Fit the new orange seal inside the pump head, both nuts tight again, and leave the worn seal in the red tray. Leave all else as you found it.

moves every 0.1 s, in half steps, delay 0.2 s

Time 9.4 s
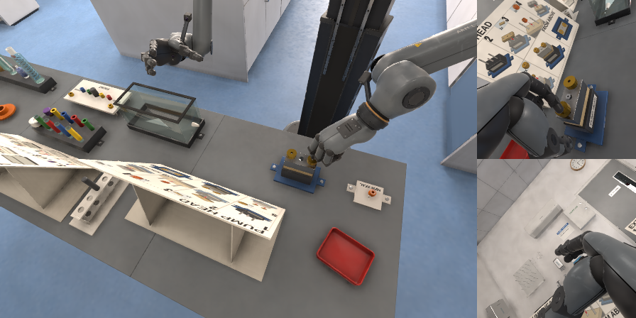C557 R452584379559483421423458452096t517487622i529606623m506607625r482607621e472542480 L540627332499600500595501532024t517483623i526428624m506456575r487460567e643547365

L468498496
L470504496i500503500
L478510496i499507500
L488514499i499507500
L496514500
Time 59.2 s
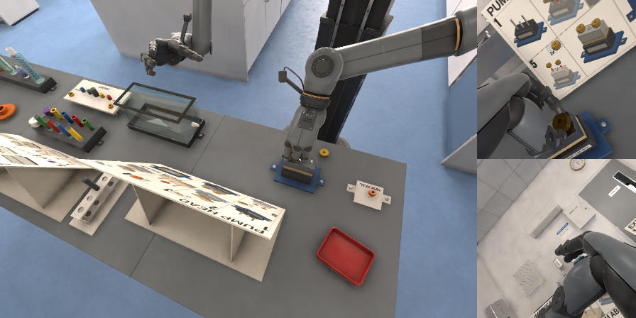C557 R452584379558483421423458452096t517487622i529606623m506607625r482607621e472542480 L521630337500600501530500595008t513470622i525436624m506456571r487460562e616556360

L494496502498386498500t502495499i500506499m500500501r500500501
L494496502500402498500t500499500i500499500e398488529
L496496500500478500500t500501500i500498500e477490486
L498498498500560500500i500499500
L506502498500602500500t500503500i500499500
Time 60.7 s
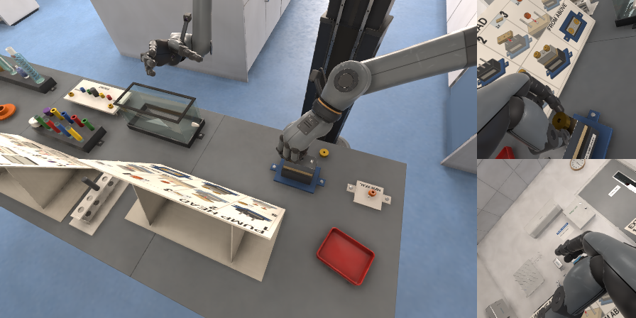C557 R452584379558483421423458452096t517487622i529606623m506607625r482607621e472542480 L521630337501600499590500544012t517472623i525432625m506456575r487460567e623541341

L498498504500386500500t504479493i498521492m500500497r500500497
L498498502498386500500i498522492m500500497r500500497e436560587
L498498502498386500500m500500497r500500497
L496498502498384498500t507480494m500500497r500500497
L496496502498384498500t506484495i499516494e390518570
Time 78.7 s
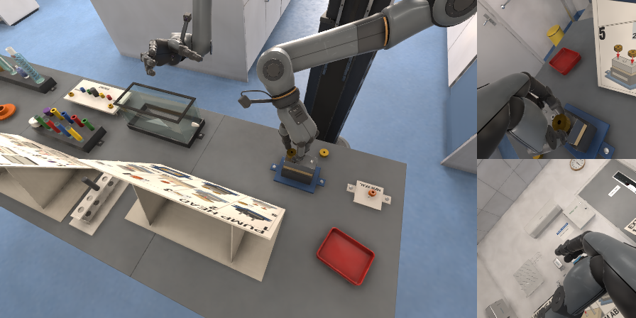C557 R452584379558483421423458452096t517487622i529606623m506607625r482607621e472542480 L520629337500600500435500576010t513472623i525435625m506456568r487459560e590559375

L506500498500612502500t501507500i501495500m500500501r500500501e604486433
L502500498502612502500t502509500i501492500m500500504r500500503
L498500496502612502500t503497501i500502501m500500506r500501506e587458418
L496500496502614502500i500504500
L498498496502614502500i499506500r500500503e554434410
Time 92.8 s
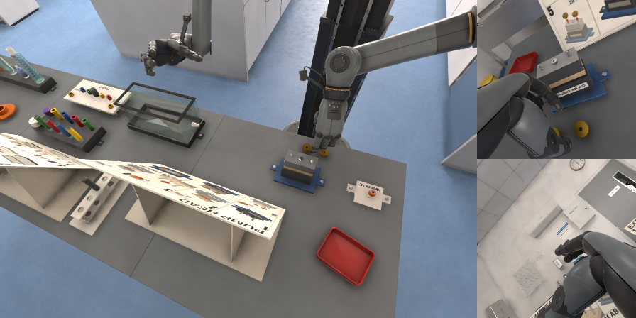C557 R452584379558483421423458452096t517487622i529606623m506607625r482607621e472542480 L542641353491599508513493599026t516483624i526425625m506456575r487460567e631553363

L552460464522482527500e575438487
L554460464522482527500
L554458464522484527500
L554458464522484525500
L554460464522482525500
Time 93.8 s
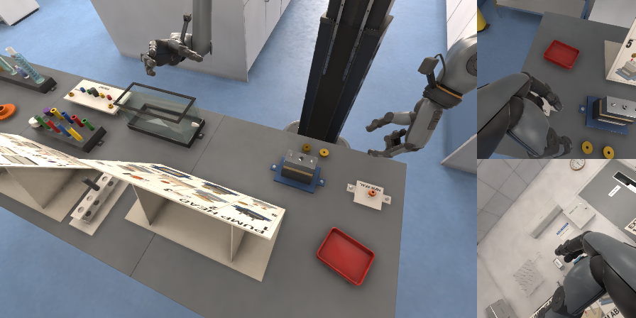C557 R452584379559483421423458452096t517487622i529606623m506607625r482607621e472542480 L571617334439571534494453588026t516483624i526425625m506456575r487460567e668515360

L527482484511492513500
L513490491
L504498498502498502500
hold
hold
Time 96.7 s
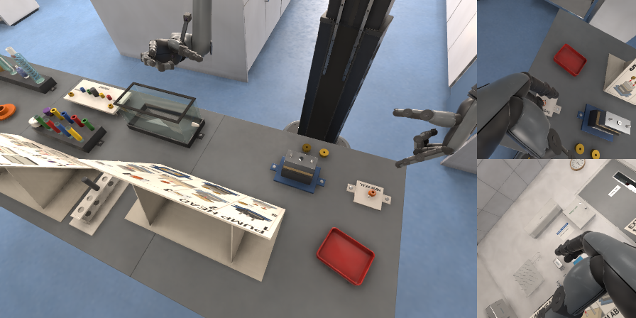C557 R452584379558483421423458452096t517487622i529606623m506607625r487540567e472542480 L578611330427559536494442581069t517513622i529398625m506456575r487460567e671509362

R527522456516502503500
R534528444522500504500
R544534437526500506500
R556538432531500508500
R563540430535496510500
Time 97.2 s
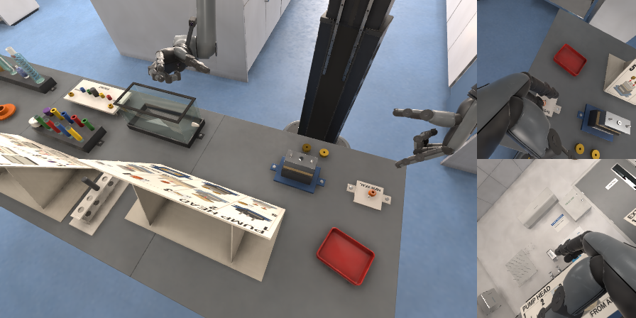C557 R459590368558496419424464447096t517487622i529606623m506607625r487540566e474544478 L578611330427559536494442581069t517513622i529398625m506456575r487460567e671509362

R571538431537494512500
R578536437539492513500
R582534444541488515500
R583528452539484517500
R582522462537482519500
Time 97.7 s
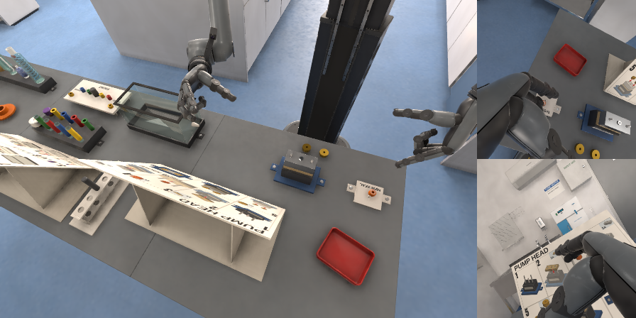C557 R476601351561524425429475434096t517487622i529606623m506607625r487540566e477548475 L578611330427559536494442581069t517513622i529398625m506456575r487460567e671509362

R578516473535480520500
R573510483533480520500
R566506492529480518500e513512489
R556502500525480516500e515512491
R546498505521482513500e511508491
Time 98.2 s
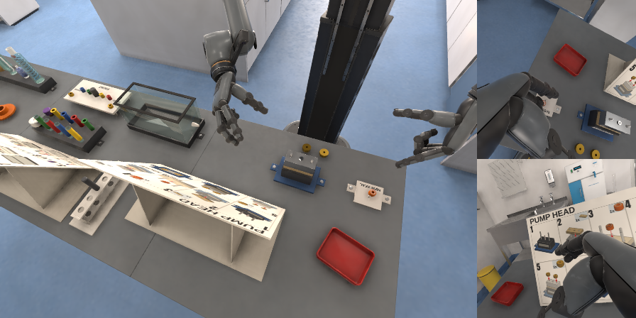C557 R500608343565559452447490416096t517487622i529606623m506607625r487540566e482552470 L578611329427559536494442581069t517513622i529398625m506456575r487460567e671509362

R536496504517486511500e507506489
R526498504515488509500e503504492
R516498505508492505500e502502494
R508498501504496502500e500500498
hold
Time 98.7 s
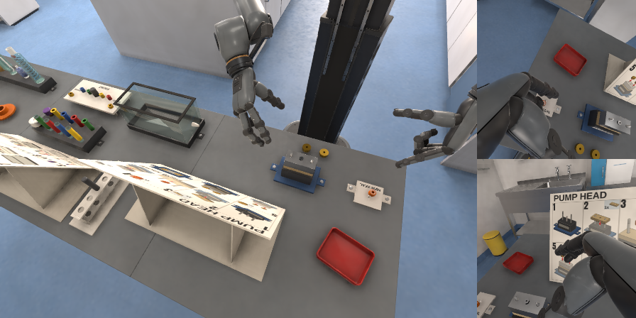C557 R510608345563572472460499408096t517487622i529606623m506607625r487540566e484554469 L578611330427559536494442581069t517513622i529398625m506456575r487460567e671509362

hold
hold
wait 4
R510518493t500501500i500499500m500499500
R517538487t500506502i499494501m500493500
R525558478t500512502i499489501m500488500
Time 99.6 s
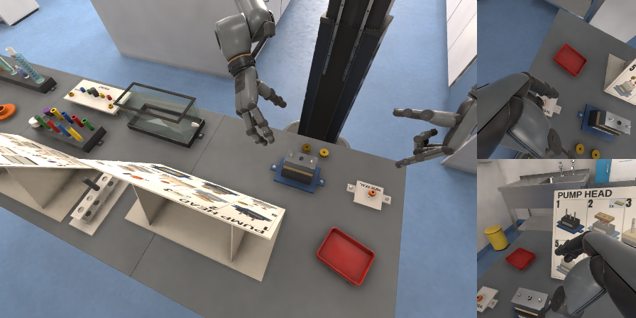C557 R511609344563573473461500408096t517487622i529605624m506607625r487540566e485554467 L578611330427559536494442581069t517513622i529398625m506456575r487460567e671509362

R530570472t500514501i499486501m500488500
R534572472t500511500i499488500m500488500
R534568476500500502500t500508499i500496500m500495500
R535558482i500497500m500495500
R531548486t500511500i500495500m500495500r500500499
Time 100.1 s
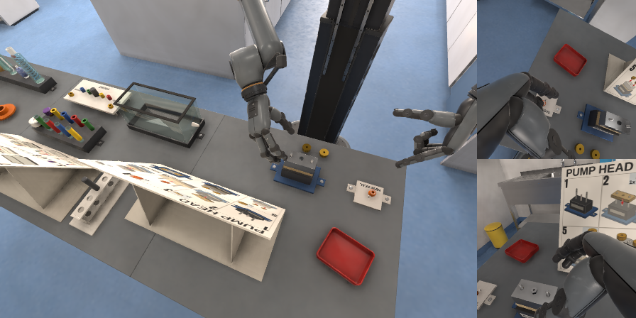C557 R519627337563573474461500408068t517504624i527588625m506590625r487540566e493559456 L578611329427559536493442581069t517513622i529398625m506456575r487460567e671509362

R527540488t500501500i500499500m500498500r500500501
R523532490t500498500i500501500r500500501
R518520493i500501500
R510512495
R504506498
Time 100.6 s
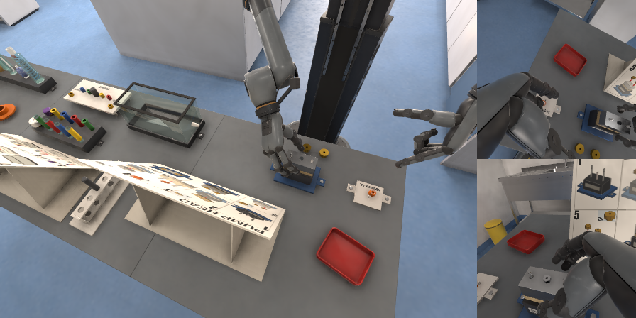C557 R526636334563573474461500408063t517508623i527587625m506587625r487540567e499560450 L578611329427559536494442581069t517513622i529398625m506456575r487460567e671509362

hold
hold
Rt500504500i500498500m500497500
Rt500509500i499492500m500492500
Rt500513500i499489500m500488500
Rt500512500i499488500m500488500
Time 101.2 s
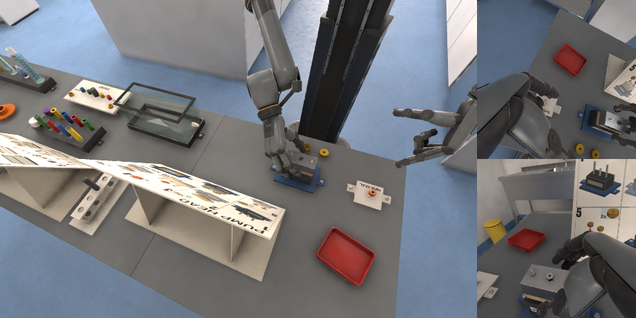C557 R527637334563573473461500408060t517509623i527585625m506586625r487540567e501561448 L578611330427559536494442581069t517513622i529398625m506456575r487460567e671509362

Rt500510500i499488500m500488500
Rt500501500i499494500m500495500
Rt500498500i500499500m500499500
Rt501517496i499491498m500492497r500500498
Rt504537487i499482494m500483493r500500497
Rt506548478i498475491m500477490r500500497
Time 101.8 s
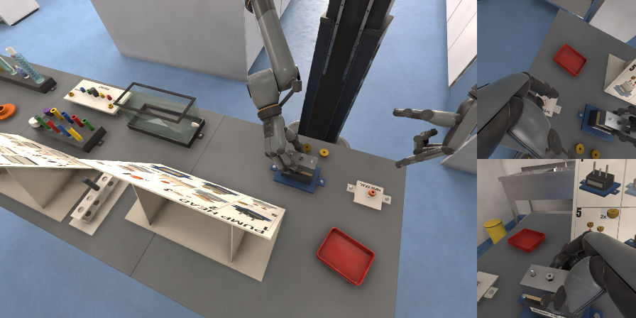C557 R527637334563573473461500408036t517519624i526571625m506571625r487540567e501561448 L578611330427559536494442581069t517513622i529398625m506456575r487460567e671509362

Rr500500497
Rt506547478i498474491m500476490r500500497
Rr500500497
Rt506542482i498477492m500478491r500500497
Rt505536487i498480494m500481493r500500497
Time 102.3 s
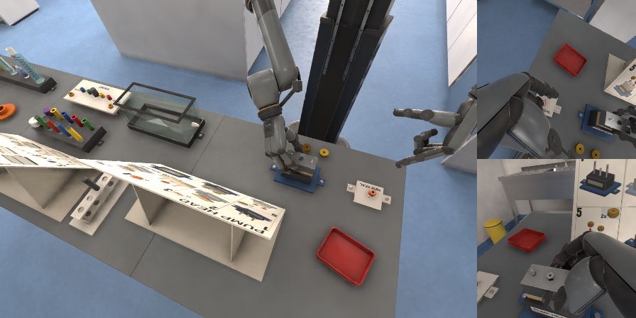C557 R527637334563573473461500408031t516522623i526570625m506570624r487540562e501561448 L578611330427559536494442581069t517513622i529398625m506456575r487460567e671509362

Rt504532489i499483495m500484494
Rt504529491i499484496m500485495r500501498
Rt503526492i499486496m500487495
Rt503524494i499486497m500488496r500501499
Ri499487497r500501499
R500498500t503526493i499486497m500487496r500501499
R500496500t503527492i499486496r500501499
R500490500t504533489i499483495m500484494
R500484500t504535488i499481494m500483493
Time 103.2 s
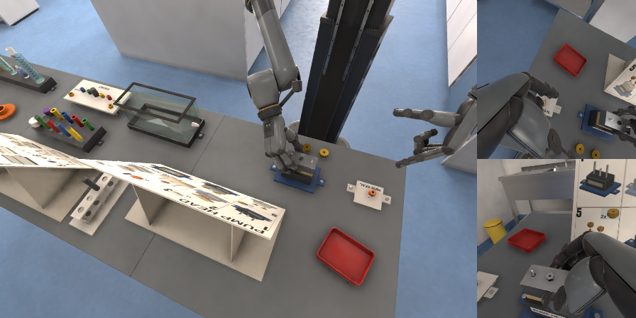C557 R527637334563573474461500408032t517521623i526570625m506570625r487542557e501561448 L578611329427559536494442581069t517513622i529398625m506456575r487460567e671509362

R500476500t505536487m500482493
R500474502
R500472500t506534488i499482494m500483493
R500468500t506531490i499484495m500484494
R500464500t505529492i499485496m500485495
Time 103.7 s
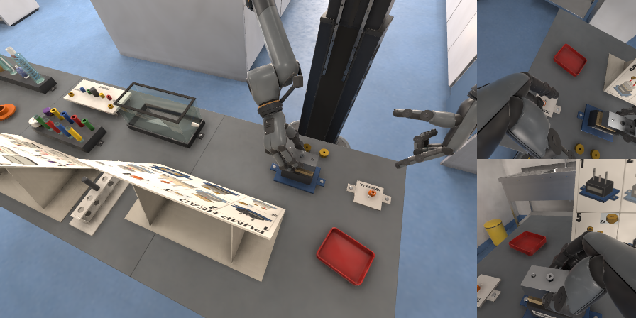C557 R527633334563573473461500408031t515521623i526569625m506570625r486542556e501561451 L578611329427559536494442581069t517513622i529398625m506456575r487460567e671509362

R500460502t505527492i499486496m500487495
R498462502t504525493i499487496
R498470500t504524494i499488497m500488496
R500478500
Rt504526493i499487497
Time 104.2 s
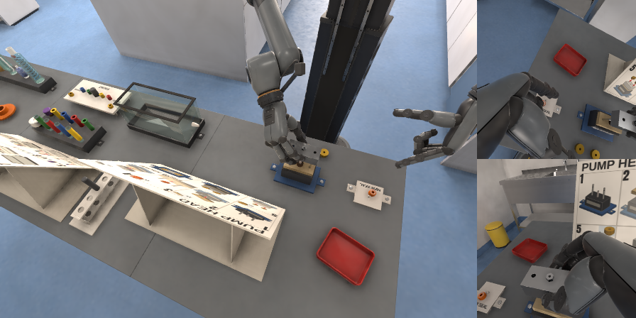C557 R527624334562573473461500408032t516521623i526569625m506570625r486542556e501561454 L578611329427559536494442581069t517513622i529398625m506456575r487460567e671509362

Rt505527492i499486496m500487495
Rt505533489i499483495m500484494
Rt505535488i499482494m500483493
Rt505537487i498481494m500482493
hold
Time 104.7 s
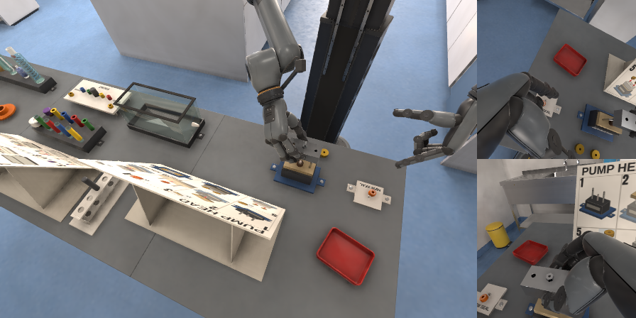C557 R527623334563573473461500408032t516521623i526569625m506570625r486542556e501561455 L578611329427559536494442581069t517513622i529398625m506456575r487460567e671509362

hold
Rt506533489i499483495m500484494
Rt506530491i499485496m500486495
Rt506529492
Rt505527492i499486496m500487495
Rt504526493m500488496
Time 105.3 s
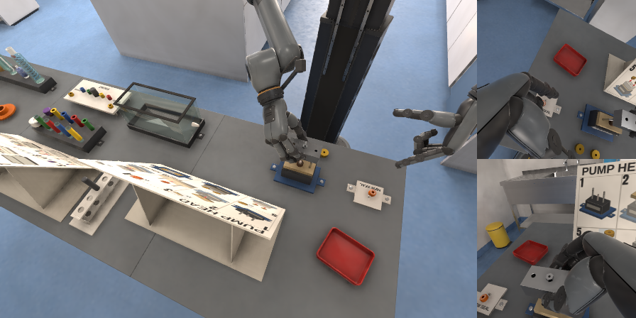C557 R527623334563573473461500408032t517521624i526569625m506569625r486542556e501561455 L578611329427559536494442581069t517513622i529398625m506456575r487460567e671509362

R496492504t503525494i499487497 L498500500498500500500t500490502i500502500
R487478511500504500500t503525493i499487496 L490502501494506496500t500484501i499508500
R475460518500510500500t504526493 L480502503490512495500t500484497i499510500
R460442529500516500500 L468504504485520491500t500488492i499508499
R447436540500520500500t505533489i499484495m500485494 L458506505481524489500t500488485i499508492
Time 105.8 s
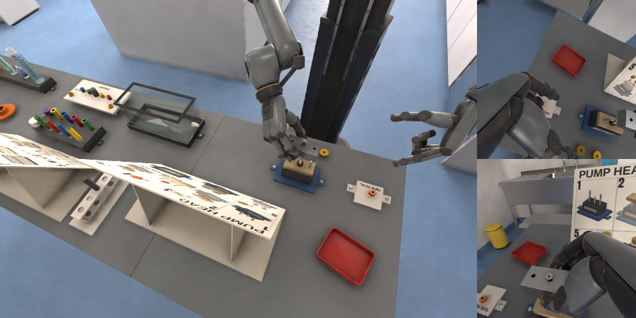C557 R524619336562573471458500409032t517521624i526569625m506570625r486542556e502561459 L576611329430561536496446584050t517497623i528407626m506456575r487460567e670510361

R431450549498520500500t505536487i499482494m500483493 L454506505479528487500t500489488i499511487
R421470553498520498500t505537487i498481494 L452506505479528487500t500489493i499511486
R414486558500520498500 L450506505477528488500t500491498i499510491
R416494556500518500500t505535487 L450508505477528488500t500495499i499510496
R433498545500514500500t505533489i499483495m500484494 L452508505477530488500t500499500i500500499
